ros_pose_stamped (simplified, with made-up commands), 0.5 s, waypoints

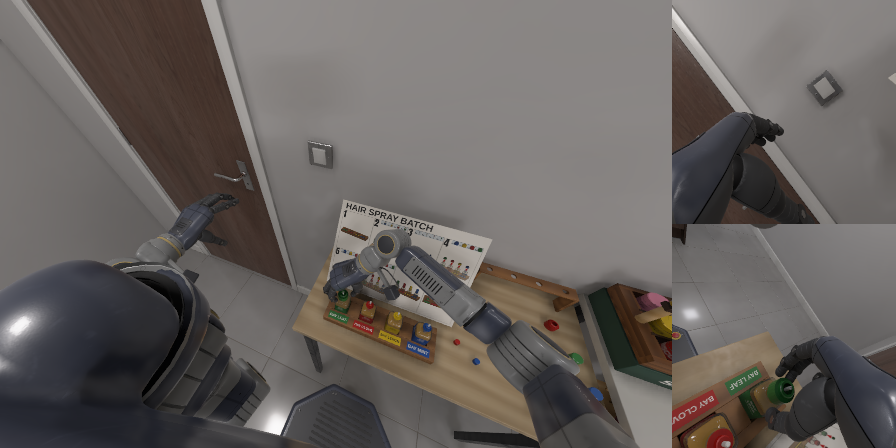R 377 121 107, 1 -1 -100, -52 85 -1, 38, tips 15 20 124, 24 74 126, 6 73 125, -10 40 65, -21 39 59. L 365 453 293, 71 1 -71, -71 -1 -71, 96, tips 15 12 123, 21 -106 124, 4 -106 125, -13 -107 122, -28 -104 102. Base. Camera 106 32 731, 62 26 -74, 39 -92 0
right_pose: {position: {x: 0.3770, y: 0.1211, z: 0.1067}, orientation: {x: -0.271, y: 0.963, z: -0.003, w: 0.003}}
right_gripper: {position: 0.0380}
right_thumb: {thumb_x: 0.0150, thumb_y: 0.0205, thumb_z: 0.1240}
right_index: {index_x: 0.0239, index_y: 0.0737, index_z: 0.1256}
right_middle: {middle_x: 0.0065, middle_y: 0.0732, middle_z: 0.1250}
right_ring: {ring_x: -0.0097, ring_y: 0.0403, ring_z: 0.0654}
right_little: {little_x: -0.0211, little_y: 0.0387, little_z: 0.0587}
left_pose: {position: {x: 0.3652, y: 0.4527, z: 0.2925}, orientation: {x: -0.657, y: 0.649, z: -0.269, w: 0.273}}
left_gripper: {position: 0.0960}
left_thumb: {thumb_x: 0.0151, thumb_y: 0.0120, thumb_z: 0.1231}
left_index: {index_x: 0.0211, index_y: -0.1057, index_z: 0.1242}
left_middle: {middle_x: 0.0040, middle_y: -0.1062, middle_z: 0.1253}
left_ring: {ring_x: -0.0125, ring_y: -0.1069, ring_z: 0.1215}
left_little: {little_x: -0.0281, little_y: -0.1044, little_z: 0.1022}
base: {forward: 0.0000, left: 0.0000, turn_left: 0.000}

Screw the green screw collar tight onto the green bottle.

right_pose: {position: {x: 0.3787, y: 0.1222, z: 0.1087}, orientation: {x: -0.674, y: 0.738, z: 0.002, w: 0.000}}
right_gripper: {position: 0.0383}
right_thumb: {thumb_x: 0.0147, thumb_y: 0.0199, thumb_z: 0.1240}
right_index: {index_x: 0.0239, index_y: 0.0739, index_z: 0.1256}
right_middle: {middle_x: 0.0064, middle_y: 0.0731, middle_z: 0.1250}
right_ring: {ring_x: -0.0098, ring_y: 0.0404, ring_z: 0.0659}
right_little: {little_x: -0.0210, little_y: 0.0388, little_z: 0.0591}
left_pose: {position: {x: 0.3651, y: 0.4532, z: 0.2923}, orientation: {x: -0.656, y: 0.650, z: -0.269, w: 0.273}}
base: {forward: -0.0001, left: -0.0001, turn_left: 0.000}
